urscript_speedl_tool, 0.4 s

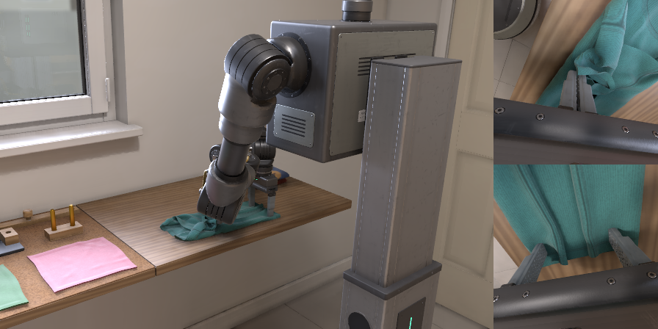R 66 680 1641, 0 100 0, -59 0 81, 92. L -67 652 1475, -9 99 5, -86 -10 51, 2. Base. Camera 697, 1 31 95, 100 -3 0

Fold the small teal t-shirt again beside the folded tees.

speedl(in_tool([0.000, 0.000, 0.000, 0.00, 0.00, 0.00]), a=5) # right
rq_move(41) # right
speedl(in_tool([0.010, 0.015, -0.017, 0.00, 0.00, 0.00]), a=5) # left
rq_move(248) # left
set_base([0.000, 0.000, 0.000])
